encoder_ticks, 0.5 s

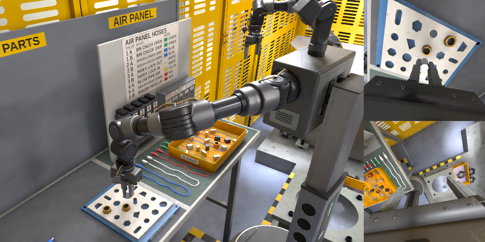R joints 129 36 -133 86 -75 32 132, 564 -386 367, 0 0 -100, 0 -100 0, 110. L joints 92 79 -118 76 -65 7 18, 375 686 96, 0 -1 -100, 94 34 0, 19. Torso joints 853. Base. Camera -390 1188 936, 60 -62 -50, -71 -70 2
3519,2455,534,3022,1194,2414,3552,110,3090,2951,709,2907,1313,2128,2248,19,853,0,0,2048

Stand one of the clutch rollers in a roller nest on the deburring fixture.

3520,2456,533,3024,1194,2413,3551,110,2973,2892,684,2670,1411,2262,2127,0,853,0,0,2048
